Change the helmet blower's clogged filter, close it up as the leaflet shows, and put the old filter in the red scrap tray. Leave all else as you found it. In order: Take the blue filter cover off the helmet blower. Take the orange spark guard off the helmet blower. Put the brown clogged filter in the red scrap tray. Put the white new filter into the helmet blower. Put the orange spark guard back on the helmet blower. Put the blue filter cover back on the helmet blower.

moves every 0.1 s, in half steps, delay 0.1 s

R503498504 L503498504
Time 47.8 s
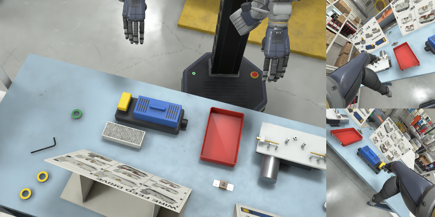C562 R473765471500600500498500400096t515488623i521606624m504606625r487607622l472604602e457779533 L578757428500600500502500600096t515512623i521394624m504394625r487393622l472396602e570772488

hold
R502498501i501500500r500489501l500498501
Ri502500500m501500500r500458494l502476507 L502500501
Rm502500500r502437467l506446496
Rr503451448l507440468
Ri501500500l505464455
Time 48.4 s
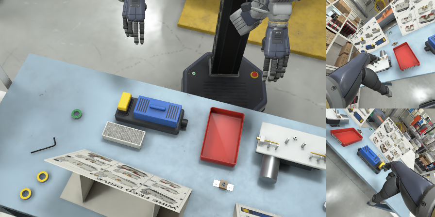C562 R473765471500600500498500400096t515488623i523605624m505606625r488560612l474574609e457779533 L578757427500600500502500600096t515512623i521394624m504394625r487393622l472396602e570772488

Rl501491466
Rl500501485
Rr500501495
R504500497l500500497
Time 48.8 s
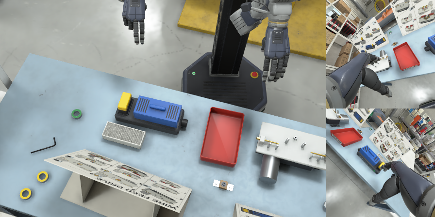C562 R473765471500600500498500400096t515488623i524605624m506606625r490539570l479539562e457779533 L578757427500600500502500600096t515512623i521394624m504394625r487393622l472396602e570772488

R505500489e498494504
R510502478500502500500e495482506
R514502467500506500500t500501500e493476505
R517504455500506500500e492476494
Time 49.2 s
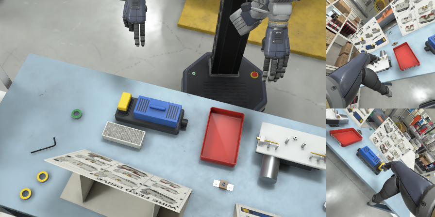C562 R474766468500600501498501400096t515488623i524605624m506606625r490540566l478539559e456777534 L578757427500600500502500600096t515512623i521394624m504394625r487393622l472396602e570772488

R519508447499506502500m500499500e491470491
R521512437497508501500e490470480
R523510429498510499500t500502501i500498501m500497500
R526508424498510499500t500500501i500499500m500499500
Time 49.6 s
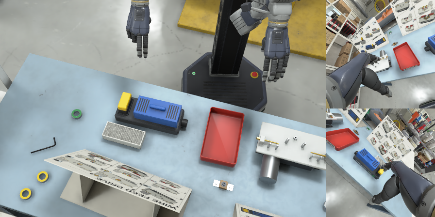C562 R478768455500600501492501400096t515489623i524605624m506606625r490540566l478539559e454770531 L578757427500600500502500600096t515512623i521394624m504394625r487393622l472396602e570772488

R525506421497510501500t500502501i500498501m500498500
R526508422499510502500t501500500i500501500m501500500e504478436
R529510421500508500500t500501500i500500501
R529512421498508499500
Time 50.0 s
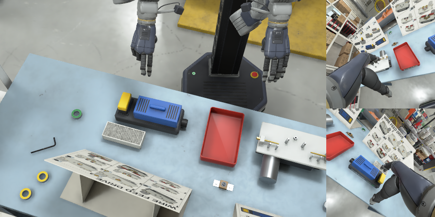C562 R483770437500600501485501401096t515490624i524604625m506604625r490540566l478539559e454765516 L578757427500600500502500600096t515512623i521394624m504394625r487393622l472396602e570772488

R525512419497510501500i500499500m500499500e514486434
R523520424497510501500
R523532433499510502500t500501501i500499501
R517546451t500500501i500500501
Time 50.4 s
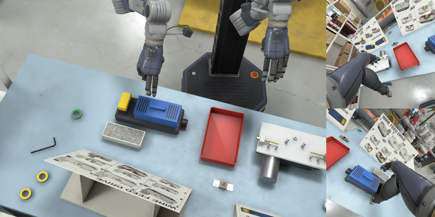C562 R489774419501600501478501402096t515491624i524603625m507603625r490540566l478539559e457762502 L578757427500600500502500600096t515512623i521394624m504394625r487393622l472396602e570772488

R507558472498502499500e508530493
R500556487
R500548496
R500538500
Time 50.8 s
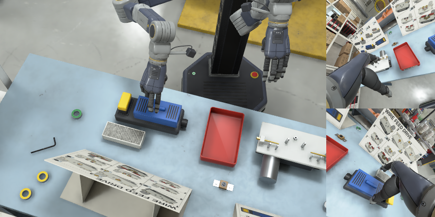C562 R490786411501600501475501403096t515491624i524602626m507603625r490540566l478539559e460767498 L578757427500600500502500600096t515512623i521394624m504394625r487393622l472396602e570772488

R498524499
R500512500 L504498502
hold
hold
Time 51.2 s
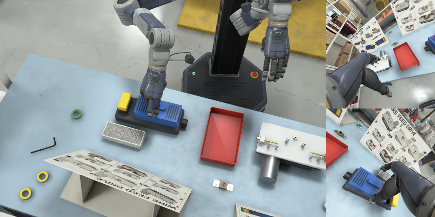C562 R490792410501600500475500403096t515491624i524601626m507603625r490540566l478539559e460772499 L578757427500600500502500600096t515512623i521394624m504394625r487393622l472396602e570772488

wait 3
R503496504
R505496504
hold
hold
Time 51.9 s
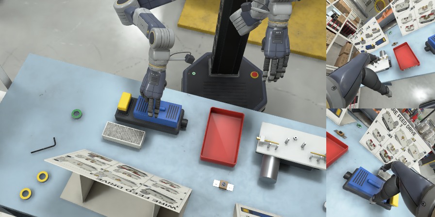C562 R490792411501600500475500403096t515491624i524601626m507603625r490540566l478539559e460772499 L578757427500600500502500600096t515512623i521394624m504394625r487393622l472396602e570772488

hold
R501502503
R499508502
R501516503
R503524504e499510506
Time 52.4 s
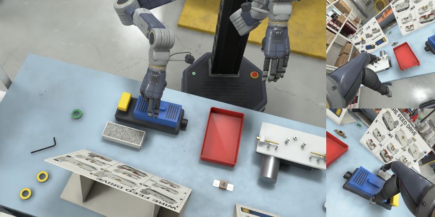C562 R490793411501600500475500403096t515491624i524601626m507603625r490540566l478539559e460772499 L578757427500600500502500600096t515512623i521394624m504394625r487393622l472396602e570772488

R502532501
R500534500
R499536502
R499534502
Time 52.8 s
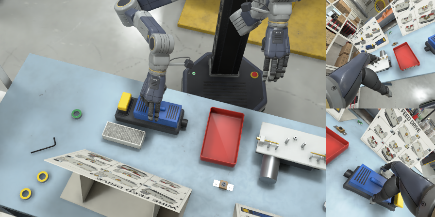C562 R490800410501600500475500403096t515491624i524601626m507603625r490540566l478539559e460776501 L578757427500600500502500600096t515512623i521394624m504394625r487393622l472396602e570772488

R499530502
R500524504
R500516504
R504512502
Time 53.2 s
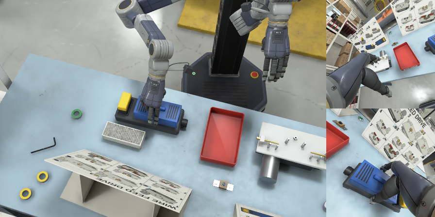C562 R489807411501600500475500403096t515491624i524601626m507603625r490540566l478539559e461780503 L578757427500600500502500600096t515512623i521394624m504394625r487393622l472396602e570772488

hold
hold
hold
Rt500507501i500498500m500495500
Ri500498500
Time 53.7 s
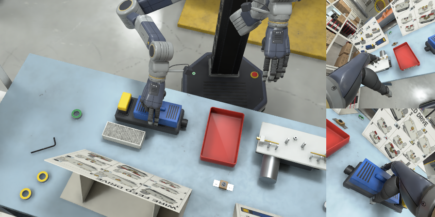C562 R489809411501600500475500403096t515491624i524601626m507603625r490540566l478539559e461781503 L578757427500600500502500600096t515512623i521394624m504394625r487393622l472396602e570772488

Ri500500499m500495500
Rt500503499i500506498m500495500
Rt500503499m500495500
Rt500503500m500495500
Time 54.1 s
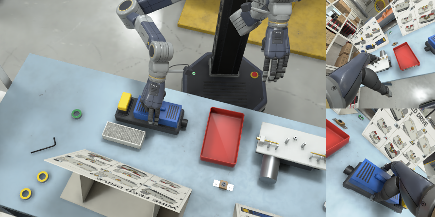C562 R489809410501600500475500403084t515499625i523598627m507596625r490540566l478539559e461781503 L578757427500600500502500600096t515512623i521394624m504394625r487393622l472396602e570772488

Rt500506500m500495500
Rt500506500m500495500
Rm499500500
Rt500507500i501500500m500497500
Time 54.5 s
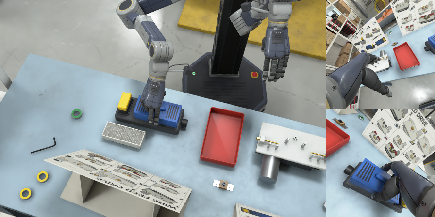C562 R489809411501600500475500403077t515504624i523601626m507591625r490540566l478539559e461781503 L578757427500600500502500600096t515512623i521394624m504394625r487393622l472396602e570772488

Rt501523499i500492502m500488499r500501498l501501498
Rt502538494i499484503m500480497r500500497
Rt503542492i499483503m499478496r500500497l501501497
Rt503543491i499483502m499477496r500500497
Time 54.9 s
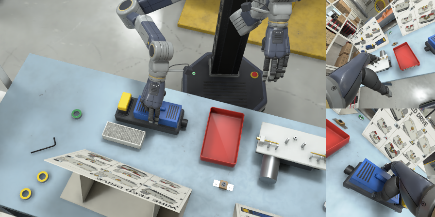C562 R489809411501600500475500403072t515506624i523596627m506590625r490540564l479540557e461781503 L578757427500600500502500600096t515512623i521394624m504394625r487393622l472396602e570772488

Rr500500497l500500498
Rt503544490i499486501r500500497l500500498
Ri499488501r500500497l500500498
hold
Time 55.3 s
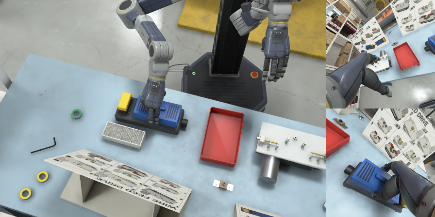C562 R489809411501600501475501403069t515507625i523592628m506590625r490540560l479540555e461781503 L578757427500600500502500600096t515512623i521394624m504394625r487393622l472396602e570772488

R502494501m500476495r500501497l500501498
R502492501
R502490501e497490501
R501486503i500489501r499501499l500501499
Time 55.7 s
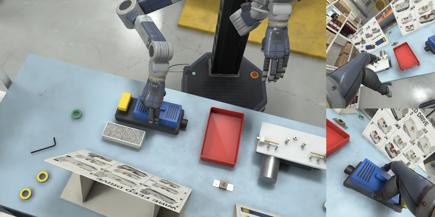C562 R489809411501600501475501403069t515507625i523592627m506590625r490541557l479541552e461781503 L577757427500600500502500600096t515512623i521394624m504394625r487393622l472396602e570772488

R503482504
R503480504
R505478503r500501499l500500499
R505478503
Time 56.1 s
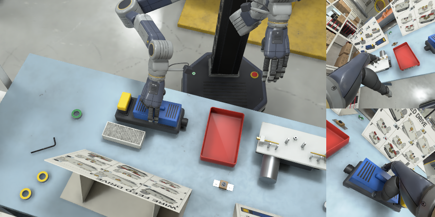C562 R489807411501600501475501403069t516507625i523592627m507591625r490542557l478542551e461779503 L577757427500600500502500600096t515512623i521394624m504394625r487393622l472396602e570772488

R503488504
R501494503
hold
hold
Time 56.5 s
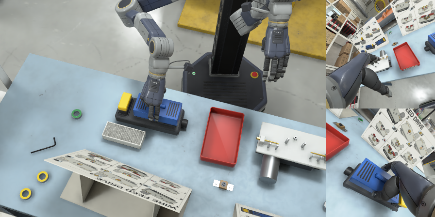C562 R489804411501600500475500403069t516508625i523593627m507591625r490542556l478542551e460778502 L578757427500600500502500600096t515512623i521394624m504394625r487393622l472396602e570772488

hold
R504492502
R502486501
R502478501
R501472503
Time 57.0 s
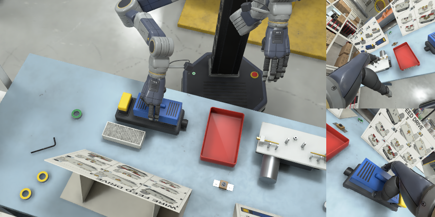C562 R489803411501600500475500403069t516508625i523593627m507591625r490542556l478542551e460777502 L578757427500600500502500600096t515512623i521394624m504394625r487393622l472396602e570772488

R501462503
R501452503
R495444506e495466493
R484442510
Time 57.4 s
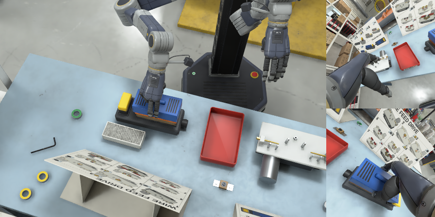C562 R489795411501600500475500403069t516508625i523593627m507591625r490542556l478542551e460773500 L578757427500600500502500600096t515512623i521394624m504394625r487393622l472396602e570772488

R463456522
R441474530
R430488535e484502548
R426498540
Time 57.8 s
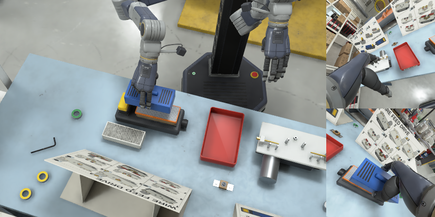C562 R481786415500600500475500403069t516508625i523593627m507591625r490542556l478542551e457769504 L578757427500600500502500600096t515512623i521394624m504394625r487393622l472396602e570772488

R425500542
R426500542
R425500542e495506547
R424502539
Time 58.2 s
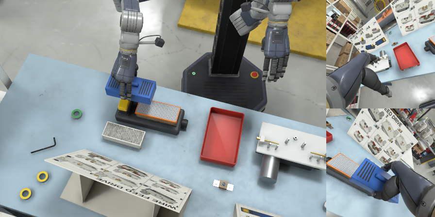C562 R463786423501600500475500403069t516508625i523593627m507591625r490542556l478542551e455772516 L578757427500600500502500600096t515512623i521394624m504394625r487393622l472396602e570772488

R426504540
R425502542t501542490i500490501m499475496r500501500
R425500542e500500533
R427500541
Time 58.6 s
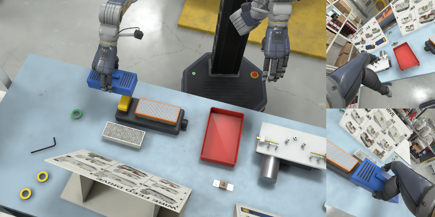C562 R446787432501600500475500403069t516508625i523593627m507591625r490543556l478542551e455774525 L578757427500600500502500600096t515512623i521394624m504394625r487393622l472396602e570772488

R430502540
R434508535
R451530528
R470552521e509526518
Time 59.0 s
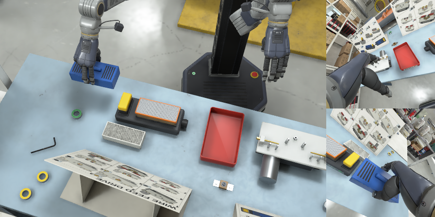C562 R429788440501600500475500403069t515508625i523593627m506591625r490543556l478542551e455774530 L578757427500600500502500600096t515512623i521394624m504394625r487393622l472396602e570772488

R486560511
R498560504
R504556502
R504548500
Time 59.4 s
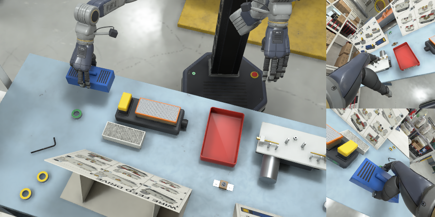C562 R425801442501600500475500403069t515508625i523593627m506591625r490543556l478542551e457781533 L578757427500600500502500600096t515512623i521394624m504394625r487393622l472396602e570772488

R504542500e508520506
R504536500
R502530501
R499526502
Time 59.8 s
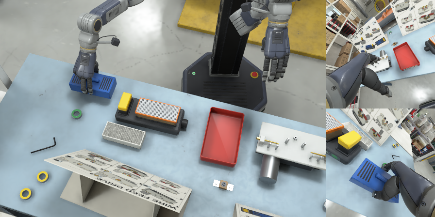C562 R425812442501600500475500403069t515508625i523593627m506591625r490543556l478542551e459786534 L578757427500600500502500600096t515512623i521394624m504394625r487393622l472396602e570772488

R498522504
R500516504
R501512503
R502506501
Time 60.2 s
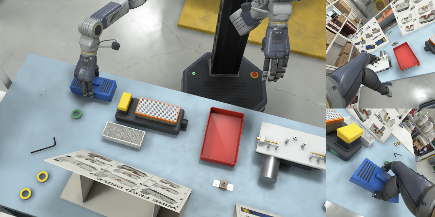C562 R425817442501600500475500403069t515508625i523593627m506591625r490543556l478542551e461789534 L578757427500600500502500600096t515512623i521394624m504394625r487393622l472396602e570772488

R502500501
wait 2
Rt501522498i500495501m500487499
Rt500499500i500499500m500499500
Rt500499500i500501500m500501500
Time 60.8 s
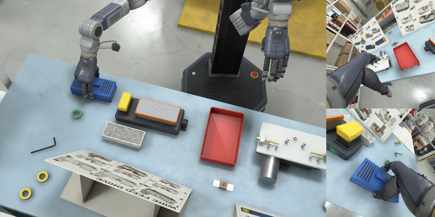C562 R425819442501600500475500403070t515507625i523594627m506592625r490543556l478542551e461790534 L578757427500600500502500600096t515512623i521394624m504394625r487393622l472396602e570772488

Rt500498500i500503500m500503500
Rt500498500i500504500m500504500
Rt500492499i500505499m500507500r500499502l500499501
Rt500484498i500506498m500509500r500500504l501497503
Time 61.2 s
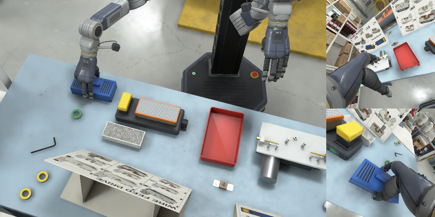C562 R425819442501600500475500403079t515503624i523598627m506595625r490543556l478542551e461790534 L578757427500600500502500600096t515512623i521394624m504394625r487393622l472396602e570772488

Rt500489499i500507498m500504500r500499504l501498505
Rt500496500
Rt500502501m500498500r500497504l500500502
Rt500503501i500502499r500498504l500501503
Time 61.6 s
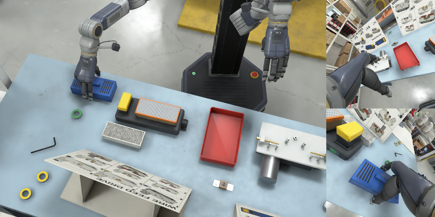C562 R425818442501600500475500403096t515491624i523604625m507601625r490542561l479539555e461789534 L578757427500600500502500600096t515512623i521394624m504394625r487393622l472396602e570772488

Rr500499505
Ri500499501r500500502l500500502
Ri501499500r500500502l500500501
Ri501497500
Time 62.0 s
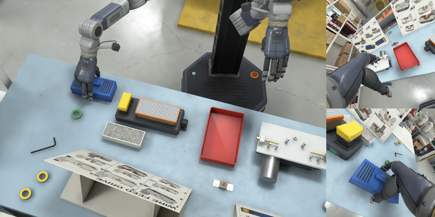C562 R425818442501600500475500403093t515493624i523603625m506600626r490540565l478540558e461789534 L578757427500600500502500600096t515512623i521394624m504394625r487393622l472396602e570772488

R502494501i500498500l501500501
R502488501
R502476501
R504462502
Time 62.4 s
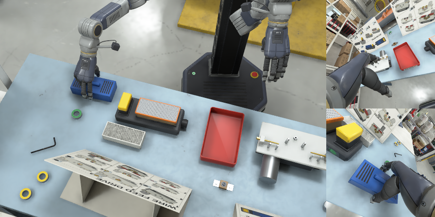C562 R425817442501600500475500403092t515493624i524600625m506600626r490540566l479540559e461789534 L578757427500600500502500600096t515512623i521394624m504394625r487393622l472396602e570772488

R504450502l500499500
R502438501e483464494
R504426500
R507416499
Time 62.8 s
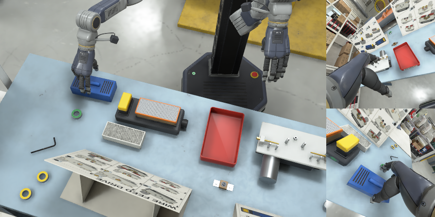C562 R425805442500600500475500403092t515493624i524600625m506600626r490540566l479539559e458784533 L578757427500600500502500600096t515512623i521394624m504394625r487393622l472396602e570772488

R526418492i500499500
R554434479e488464483
R573456468t500503501m500499500r500500499
R578480462t500509502i500496501m500496500r500500498l500501499
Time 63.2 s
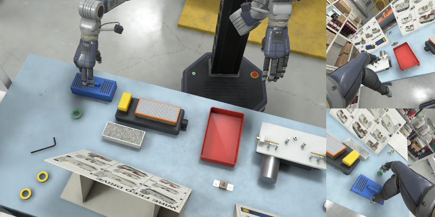C562 R433789438500600500475500403091t515494624i523599625m506600626r490540566l479539559e455775530 L578757427500600500502500600096t515512623i521394624m504394625r487393622l472396602e570772488

R582494459t500503501i500498501m500499500r500500499l500501500
R589498458t500511501i500494501m500495500r500501499l500500499e500496467
R591500457t500496499i500501500m500499500r500500501l500500501
R591500457t500509501i500496501m500493500r500500499l500500499
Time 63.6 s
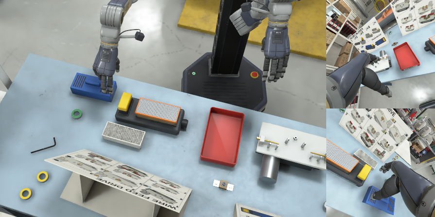C562 R451788429500600500475500403077t515503626i523594627m506596626r490540565l478539559e455774524 L578757427500600500502500600096t515512623i521394624m504394625r487393622l472396602e570772488

R591502457t500495498i500501499m500501500r500500501l500500501
R590500456t500502500i500500499m500497500r499500500l501500500e506490445
R584500458t501513500i500495500m500493499r500501498l501500498
R576500466t500496499i500501500m500502500r500500501l500500501
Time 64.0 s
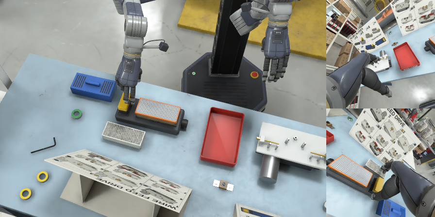C562 R471789419500600500475500403076t515502626i523595626m506593626r490540565l479539559e456772513 L578757427500600500502500600096t515512623i521394624m504394625r487393622l472396602e570772488

R569502471i500502499e511490454
R561504474
R550512479
R536522489i500501500
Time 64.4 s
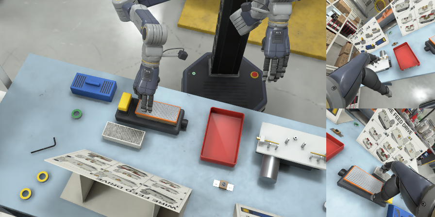C562 R486790412500600500475500403082t515498625i523595625m506596626r490540566l478539560e458770502 L578757427500600500502500600096t515512623i521394624m504394625r487393622l472396602e570772488

R524528496
R511528501
R505524503
R501516503
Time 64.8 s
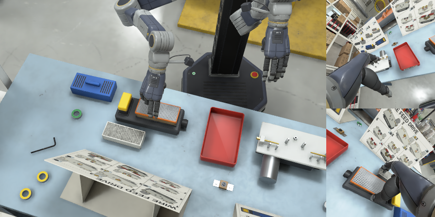C562 R490796411501600500475501403083t515498624i524596625m506596626r490540566l478539560e460774500 L578757427500600500502500600096t515512623i521394624m504394625r487393622l472396602e570772488

R501510503
hold
hold
hold
R502502501
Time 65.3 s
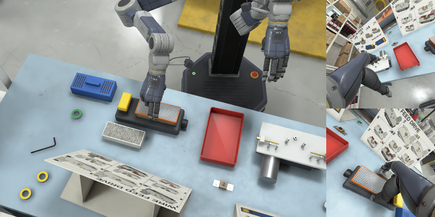C562 R489798411501600500475500403083t515498624i524596625m506596626r490540566l478539560e460776501 L578757427500600500502500600096t515512623i521394624m504394625r487393622l472396602e570772488

R504508502
R504514502
R504518502e500506504
R504520502
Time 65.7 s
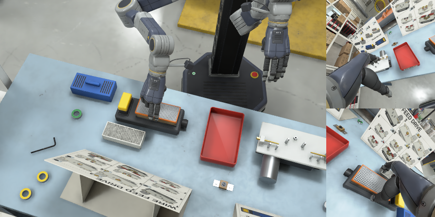C562 R490801410501600500475500403083t515498624i524596625m506596626r490540566l478539560e461777501 L578757427500600500502500600096t515512623i521394624m504394625r487393622l472396602e570772488

R502518501
R502514501
R502510501
R501508503
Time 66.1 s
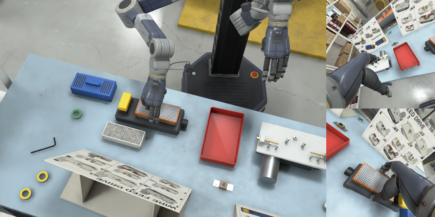C562 R490805410501600500475500403083t515498624i524596625m506596626r490540566l478539560e461779502 L578757427500600500502500600096t515512623i521394624m504394625r487393622l472396602e570772488

R500504504
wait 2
R504498502
hold
Rt500504500i500495500m500496500
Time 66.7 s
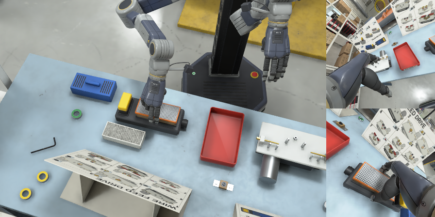C562 R490806411501600500475500403083t515498624i524596625m506596626r490540566l478539560e461780503 L578757427500600500502500600096t515512623i521394624m504394625r487393622l472396602e570772488

Rt500505500
Ri500495500m500495500
Rt500504500i500495500m500495500
Rt500504500i500495500m500495500
